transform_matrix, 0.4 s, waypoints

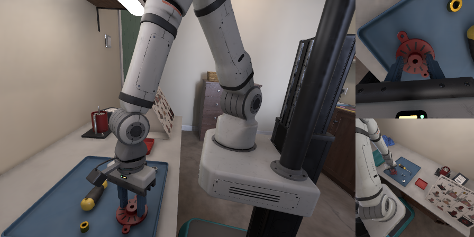R 325 309 809, 0 0 -100, 98 -22 0, 45. Base. Camera 156 613 1164, 19 -93 -31, -97 -22 6
matrix: 0.218 0.976 -0.002 0.325 0.976 -0.218 0.002 0.309 0.001 -0.003 -1.000 0.809; gripper: 0.045
base: 0.000 0.000 0.000

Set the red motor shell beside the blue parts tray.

matrix: 0.218 0.976 -0.002 0.325 0.976 -0.218 0.002 0.308 0.002 -0.003 -1.000 0.822; gripper: 0.086
base: 0.000 0.000 -0.001
